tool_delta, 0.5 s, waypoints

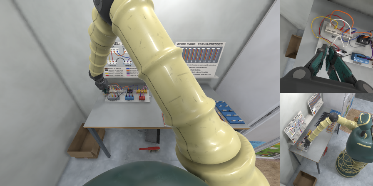R -292 516 643, 1 93 36, 100 0 -1, 8. Base. Head -18 40. Camera 639, 0 64 77, 100 0 0

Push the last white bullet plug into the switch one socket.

R484501502500500500496 B500500500
